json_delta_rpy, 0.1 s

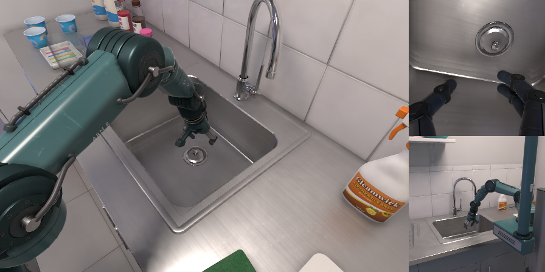R 618 114 877, 31 10 -95, -31 95 0, 50, tips 0 -32 122, 10 31 123, -10 32 123. Camera 272 -313 1460, 44 53 -72, 78 -63 1

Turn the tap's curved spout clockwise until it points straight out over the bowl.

{"arm": {"position": {"x": 4.6, "y": -13.5, "z": 18.1}, "rotation": {"roll": 0.3, "pitch": -1.3, "yaw": 0.8}}}
